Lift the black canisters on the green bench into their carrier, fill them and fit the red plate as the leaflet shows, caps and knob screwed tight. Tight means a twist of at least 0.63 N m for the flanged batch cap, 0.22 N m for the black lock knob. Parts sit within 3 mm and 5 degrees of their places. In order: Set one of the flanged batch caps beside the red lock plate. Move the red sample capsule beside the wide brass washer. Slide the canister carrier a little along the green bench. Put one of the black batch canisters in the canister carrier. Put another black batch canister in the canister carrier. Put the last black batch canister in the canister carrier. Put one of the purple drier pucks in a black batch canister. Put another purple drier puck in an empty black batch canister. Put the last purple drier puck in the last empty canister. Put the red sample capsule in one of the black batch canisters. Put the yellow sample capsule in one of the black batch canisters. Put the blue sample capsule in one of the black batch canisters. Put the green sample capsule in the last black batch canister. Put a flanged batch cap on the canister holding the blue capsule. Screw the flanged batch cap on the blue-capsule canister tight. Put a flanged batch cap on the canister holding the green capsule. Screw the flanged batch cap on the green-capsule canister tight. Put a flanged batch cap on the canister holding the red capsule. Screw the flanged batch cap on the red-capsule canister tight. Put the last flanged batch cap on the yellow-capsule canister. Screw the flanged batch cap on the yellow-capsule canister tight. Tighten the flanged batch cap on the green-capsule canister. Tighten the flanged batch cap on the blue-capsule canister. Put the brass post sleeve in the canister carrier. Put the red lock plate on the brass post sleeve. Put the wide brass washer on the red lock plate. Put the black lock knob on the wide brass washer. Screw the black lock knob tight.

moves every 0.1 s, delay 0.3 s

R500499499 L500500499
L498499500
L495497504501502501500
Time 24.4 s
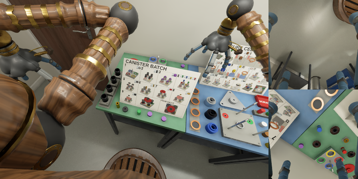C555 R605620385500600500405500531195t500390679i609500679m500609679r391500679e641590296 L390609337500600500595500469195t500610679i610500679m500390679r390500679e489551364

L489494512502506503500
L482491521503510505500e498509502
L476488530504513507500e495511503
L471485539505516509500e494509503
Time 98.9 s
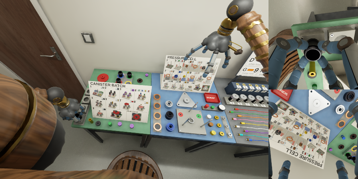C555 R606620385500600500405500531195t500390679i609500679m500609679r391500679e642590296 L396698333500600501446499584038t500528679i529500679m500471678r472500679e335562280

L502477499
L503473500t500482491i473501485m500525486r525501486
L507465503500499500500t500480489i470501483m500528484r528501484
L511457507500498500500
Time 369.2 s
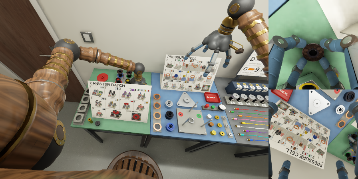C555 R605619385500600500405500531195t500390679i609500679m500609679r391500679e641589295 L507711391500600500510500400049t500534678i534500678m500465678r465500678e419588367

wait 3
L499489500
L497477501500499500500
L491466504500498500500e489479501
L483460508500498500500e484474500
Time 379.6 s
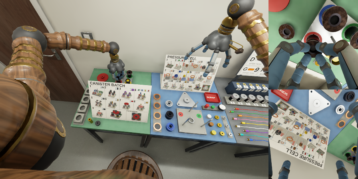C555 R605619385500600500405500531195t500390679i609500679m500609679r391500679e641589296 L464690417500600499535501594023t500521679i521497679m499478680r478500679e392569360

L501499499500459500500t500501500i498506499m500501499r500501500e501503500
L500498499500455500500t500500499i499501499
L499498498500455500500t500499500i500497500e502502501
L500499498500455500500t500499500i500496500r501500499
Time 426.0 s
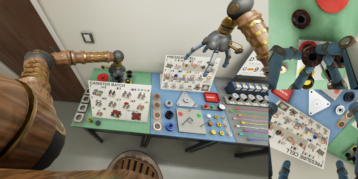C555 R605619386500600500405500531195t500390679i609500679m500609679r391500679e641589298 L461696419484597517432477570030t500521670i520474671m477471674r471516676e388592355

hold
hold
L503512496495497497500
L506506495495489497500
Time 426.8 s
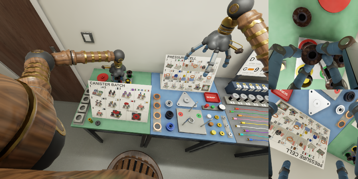C555 R605619385500600500405500531195t500390679i609500679m500609679r391500679e641589296 L463695418483597515424477561032t500524674i526481676m484473676r478516672e390593354

Lt500498497i497496497m496497499r493500503
Lt500499497i498497497m497497499r493500502
Lt500500498i500499498m499499499r494500501
Lt500506500i507503500m503493500r491497501
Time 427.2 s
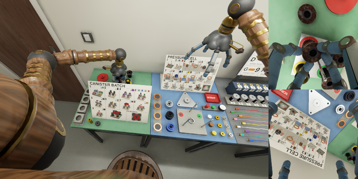C555 R605619384500600500405500531195t500390679i609500679m500609679r391500679e642589295 L464694416483598512420479557037t500525674i527478675m481469677r475516674e391594354

L499501500500500499500t500512504i514511503m511491502r489491502
Lt500512506i513514505m511492503r491489503
Lt500509505i508514504m511495503r494490503
L500497498t500505502i504511502m509497501r497493501
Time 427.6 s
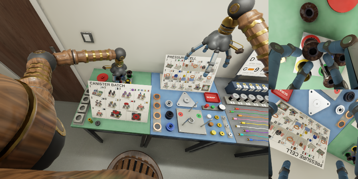C555 R605619385500600500405500531195t500390679i609500679m500609679r391500679e641589295 L464694416484598511420481557047t500531673i533481675m484464676r465513676e390594354

L501488498t500503501i502508501m507498501e503493504
L500480498t500502501m504499500r499497500e500488504
L494479498499500499500m502500500
L485484497498500498500m501500500
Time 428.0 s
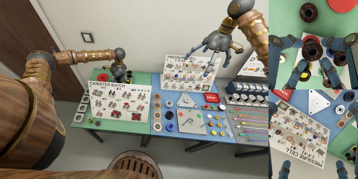C555 R605619385500600500405500531195t500390679i609500679m500609679r391500679e641589295 L464692416485598511420481557062t500540678i541497678m498459679r459502678e390592354

L471493494497500496500
L460502492495500493500i500501500
L459514493495500492500
L465523494495500493500e482514480
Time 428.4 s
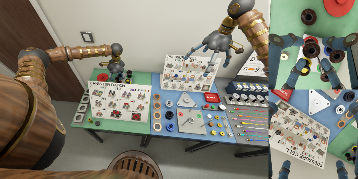C555 R605619385500600500405500531195t500390679i609500679m500609679r391500679e641589295 L457685415488599509420485557063t500541679i541499679m499459679r459500679e382589351

L478527495496500495500e493515488
L490525498497500496500e501516495
L498516498
hold
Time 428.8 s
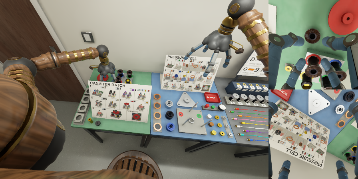C555 R605619385500600500405500531195t500390679i609500679m500609679r391500679e642589296 L443694413499600501419498558063t500541679i541500679m499459679r459500679e373594341

L500499498
hold
hold
hold
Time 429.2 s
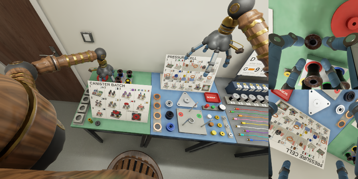C555 R605619385500600500405500531195t500390679i609500679m500609679r391500679e641589295 L442698412500600500419501558063t500541679i541500679m499459679r459500679e372597340

L500508498
L499516498501499501500
L499520498
L500519499
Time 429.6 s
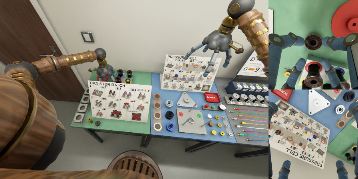C555 R605619385500600500405500531195t500390679i609500679m500609679r391500679e642589296 L442700412500600500419500558063t500541679i541500679m499459679r459500679e373598340

L500517498
L500514498
L501507499
hold
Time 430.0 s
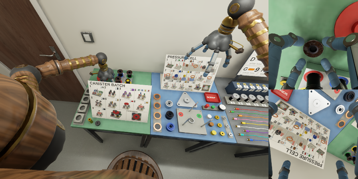C555 R605619385500600500405500531195t500390679i609500679m500609679r391500679e642589295 L441709412500600500418500558063t500541679i541500679m499459679r459500679e375603339

hold
Lt500494500i495500500m500505500r505500500
Lt500488500i489500500m500511500r511500500
Lt500497499i496500499m500504499r503500499
Lt500494497i490500496m500510496r510500496
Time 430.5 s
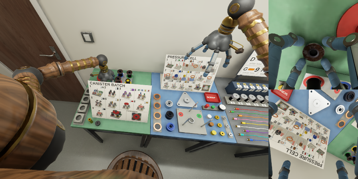C555 R605619385500600500405500531195t500390679i609500679m500609679r391500679e642589296 L442711412500600500418499558061t500540679i540500679m500459679r459500679e375604339

Lt500489494i484500492m500517492r516500492
Lt500486494i481500491m500520491r520500491
Lt500487494
hold
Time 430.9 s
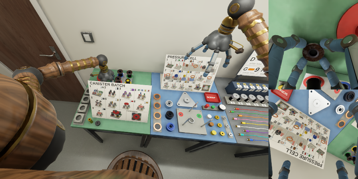C555 R605619385500600500405500531195t500390679i609500679m500609679r391500679e642589295 L442711412500600500418499558049t500534678i534500678m500466678r465500678e375604339

hold
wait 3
L500489499500499500500
L501477499500498500500e498487504
L503464499500494500500e497483505
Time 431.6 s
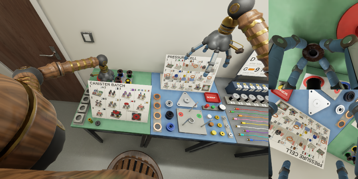C555 R605619385500600500405500531195t500390679i609500679m500609679r391500679e642589295 L442711412500600500418499558048t500534678i534500677m500466678r466500677e375604339

L507455498500490500500e497481506
L513453498500487500500e500482508
L517454500499485500500e506484512
L525458500499484500500e512486516
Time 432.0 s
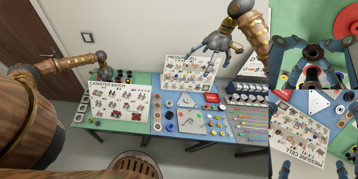C555 R605619385500600500405500531195t500390679i609500679m500609679r391500679e642589295 L443697412500600501413499550048t500534678i534500677m500466678r466500677e372597339

L533463500500483500500e518490519
L541472500500482500500e525495522
L544481500499482500500e531499524
L547493500499483500500m499519491r518501492e534504523
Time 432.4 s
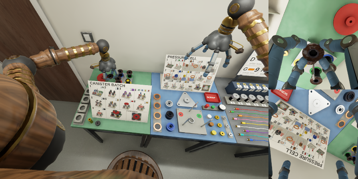C555 R605619385500600500405500531195t500390679i609500679m500609679r391500679e642589296 L454678412500600501404499527048t500534678i534500677m500466678r466500677e375590345

L547504500500484500500
L543516500500485500500
L536525499501487500500
L524528498501491500500
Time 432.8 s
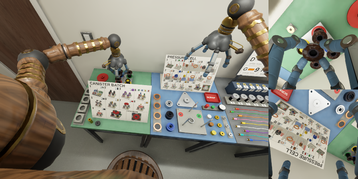C555 R605619385500600500405500531195t500390679i609500679m500609679r391500679e641589295 L474675413499600500400499500048t500534678i534500677m500466678r466500677e388592354

L512526499501494499500e516515503
L504516499501497499500
hold
hold
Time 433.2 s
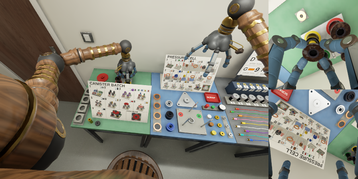C555 R605619385500600500405500531195t500390679i609500679m500609679r391500679e641589295 L485687413499600500401499484048t500534678i533500677m500466678r466500677e398599357

hold
L500507499
L499515500
L499511500
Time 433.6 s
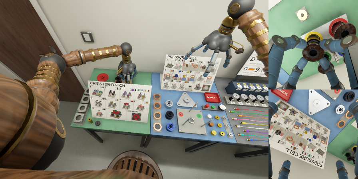C555 R605619385500600500405500531195t500390679i609500679m500609679r391500679e641589295 L485688413499600500401499484048t500534678i534500677m500466678r466500677e399600357

hold
hold
hold
Le505490506
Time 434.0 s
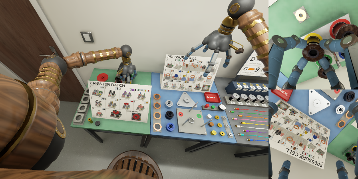C555 R605619385500600500405500531195t500390679i609500679m500609679r391500679e641589295 L485693413499600500401499484048t500534678i534500677m500466677r466500677e400602356

Le505479510
Le505475511
Le506476511
Le507477510
Le508478509
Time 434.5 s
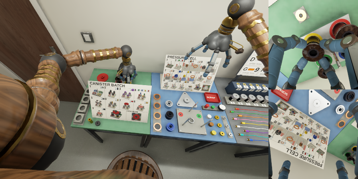C555 R605619385500600500405500531195t500390679i609500679m500609679r391500679e641589295 L485693413499600500401499484048t500534678i534500677m500466677r466500677e400595359

hold
hold
hold
hold
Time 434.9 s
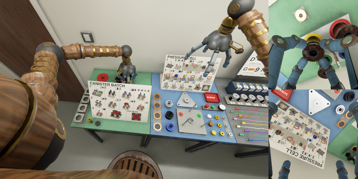C555 R605619385500600500405500531195t500390679i609500679m500609679r391500679e641589295 L485693413499600500401499484048t500534678i534500677m500466677r466500677e401586362

L500499499t500493497i490500496m499511496r510501496
Lt500499500i499500500m500501500r501500500
Lt500501500i501500500m500499500r499500500
Lt500501500i501500500m500499500r499500500
Lt500502499i501500499m500498499r498500499
Lr499500500
Li501500500r499500500
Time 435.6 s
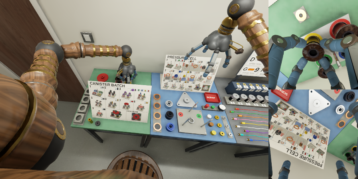C555 R605619385500600500405500531195t500390679i609500679m500609679r391500679e641589295 L485693413499600500401499484053t500536678i536500678m500464678r464501678e401586362

L500499498
L500495498
L501487498m500499500e503493503
L501484499t500498501i498500501m500501501r502499501e502490503
L500490499t500492501i492500501m500507501r508499501
Lt500491501i490500501m500509501r510500501
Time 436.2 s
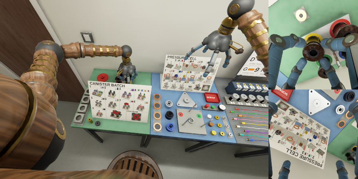C555 R605619385500600500405500531195t500390679i609500679m500609679r391500679e641589295 L485692413499600500401499484055t500537677i537500678m500463677r463501678e401585362

Lt500489500i489500500m500510500r511500500
Lt500490500i489500500m500511500r511500500
Lt500495500i494500500m500506500r506500500
Lt500496500i495500500m500504500r505500500
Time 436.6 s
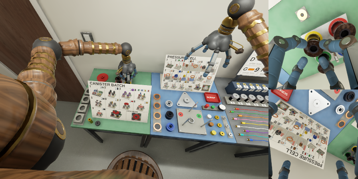C555 R605619385500600500405500531195t500390679i609500679m500609679r391500679e641589295 L485688413499600500401499484040t500529679i530500679m500469679r470500679e400583362

Lt500499500i498500499r502500499
Lt500495498i492500496m500507497r508500496
Lt500501500i499500500m500501500r501500500
L500500499500491500500t500497499i495500498m500504498r505500498
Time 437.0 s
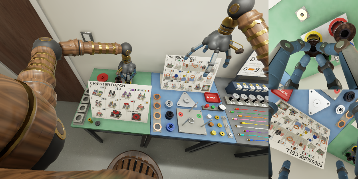C555 R605619385500600500405500531195t500390679i609500679m500609679r391500679e641589295 L485688413499600500401499484025t500521679i521500679m500477679r479500679e400583362

L500500499500472499500t500495498i493500497m500507497r507500497
L500501499500458499500t500501501i502500501m500498501r498500501e502509499
L500501498500454500500t500503502m500498503
L500499499500454500500m500496503
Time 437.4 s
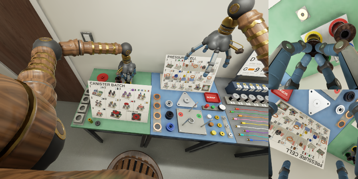C555 R605619385500600500405500531195t500390679i609500679m500609679r391500679e641589295 L485689413500600500404500472018t500519678i517500677m500481677r483500677e400585362

L500499499500455500500e503510499
L500499498500455500500
L500499499501454500500e503509499
L500499499501454500500
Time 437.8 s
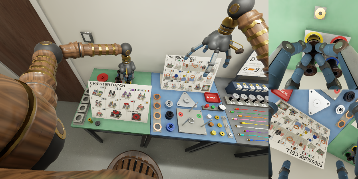C555 R605619385500600500405500531195t500390679i609500679m500609679r391500679e641589295 L485689413500600500445500416021t500520679i519500678m500480679r481500678e399588361

L500499499500454500500e503511498
L500499498500454500500
L500499499500454500500e503511498
L500500498500453500500
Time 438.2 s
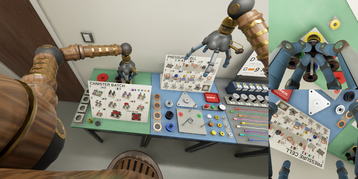C555 R605619385500600500405500531195t500390679i609500679m500609679r391500679e641589295 L485689413500600500513500401021t500520679i519500679m500480679r480500679e399592359

L500499499500452500500e504512498
L500499499500452500500
L500500499501453500500e505514497
L500502498501453500500
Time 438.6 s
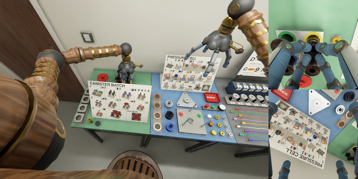C555 R605619385500600500405500531195t500390679i609500679m500609679r391500679e641589295 L485689413500600500576500435021t500520679i519500679m500480679r480500679e399597357

L500504498500461500500e506514497
L500505499500497500500e506502502
L500506499500533501500e505492506
L500506499500547501500i501500501e505490507
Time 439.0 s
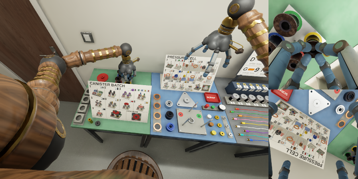C555 R605619385500600500405500531195t500390679i609500679m500609679r391500679e641589295 L485690413500600500600500502020t500520679i519500679m500480679r480500679e399604355

L499506499500549500500r499500501e504490506
L499506499500549500500t500502501i502500501e504489506
L499506499500550500500t500503501e505490506
L500506499500550500500i503500501m502498501r499499501e505491505
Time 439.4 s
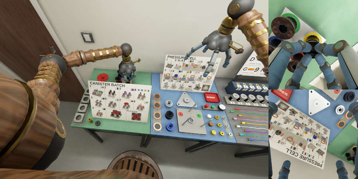C555 R605619385500600500405500531195t500390679i609500679m500609679r391500679e641589296 L485690414500600500591500458019t500519678i519500678m499480678r480500678e399598358

L500506499500549500500e505492505
L500506499500549500500e506494505
L500506499500548500500r498498501e505494504
L501506499500547499500t500503502i504500502e505494504
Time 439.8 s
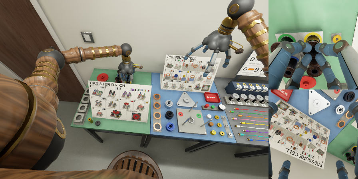C555 R605619385500600500405500531195t500390679i609500679m500609679r391500679e641590296 L485690413500600500539500408019t500519678i519500678m499481678r480501678e400593360

L501506499500547499500m502497502e505494504
L501506499500548499500t500503502e506495504
L501506499500548500500r498497502e507490505
L501506499501547500500r498496502e508490506
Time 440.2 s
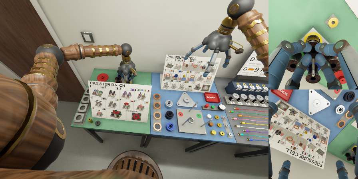C555 R605619385500600500405500531195t500390679i609500679m500609679r391500679e641589296 L485690414500600500468500405019t500520678i519500678m500481678r480502678e400588362

L501506499500547499500t500503502i504499502m501496502e506494504
L501507498500547499500e505496503
L501507498500547499500t500503502r498495502e506498503
L502507498500547499500m500496502r497495501e505500502
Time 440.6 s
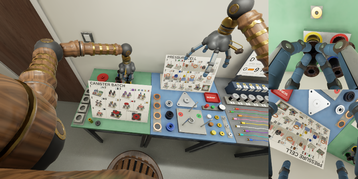C555 R605619385500600500405500531195t500390679i609500679m500609679r391500679e641589296 L485690414499600500414500449020t500520679i520501679m501481679r480502679e401583363

L502507498500547500500t500504502r497495501e507501503
L502507498500548500500m499496502e507500503
L501507498499548499500e505500502
L501507498499547499500i504498502m499495502e504502501
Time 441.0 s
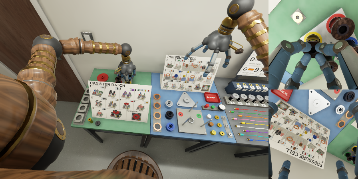C555 R605619385500600500405500531195t500390679i609500679m500609679r391500679e641589296 L485690414500600500402500517020t500520679i520500679m501480679r480500679e402580364

L501507497500547499500e505502502
L501507497500547499500e505502502
L501507497500547500500r497500502e506503502
L501507497499547500500m499495502e505503501
